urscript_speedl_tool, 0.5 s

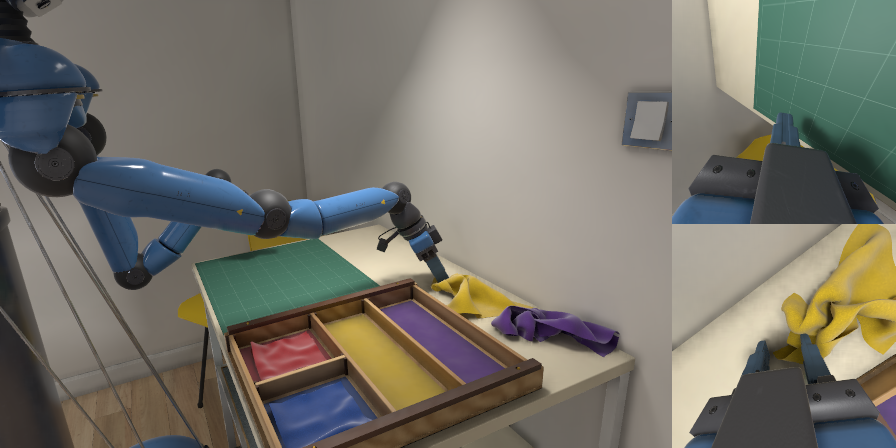R 225 470 1021, 47 88 -1, -2 0 -100, 46. L -211 423 1280, 59 77 25, -70 64 -30, 0. Base. Camera 1286, -2 31 95, 100 7 0

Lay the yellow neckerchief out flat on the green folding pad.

speedl(in_tool([-0.004, 0.000, 0.010, 0.00, 0.00, 0.00]), a=5) # right
rq_move(130) # right
speedl(in_tool([0.000, 0.000, 0.000, 0.00, 0.00, 0.00]), a=5) # left
rq_move(255) # left
set_base([0.000, 0.000, 0.000])
